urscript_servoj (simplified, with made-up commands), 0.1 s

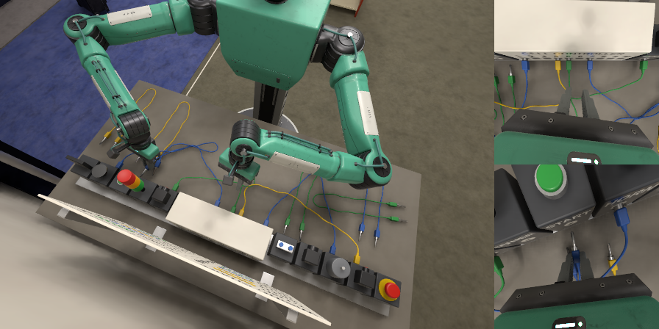R joints 90 53 -99 110 73 -75 69, 599 -273 40, 25 -4 -97, -17 -99 0, 14. L joints 77 29 -68 110 68 -101 64, 579 76 141, 28 -5 -96, -17 -98 0, 21. Torso joints 565. Base. Camera 784 187 819, -38 -13 -91, -37 93 2
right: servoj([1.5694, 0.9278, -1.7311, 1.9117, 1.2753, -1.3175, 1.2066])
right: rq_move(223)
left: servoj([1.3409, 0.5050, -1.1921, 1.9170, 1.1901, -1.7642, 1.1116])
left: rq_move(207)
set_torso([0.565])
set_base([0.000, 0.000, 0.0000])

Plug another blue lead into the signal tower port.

right: servoj([1.6199, 0.9315, -1.6889, 1.9268, 1.3368, -1.3808, 1.1781])
right: rq_move(255)
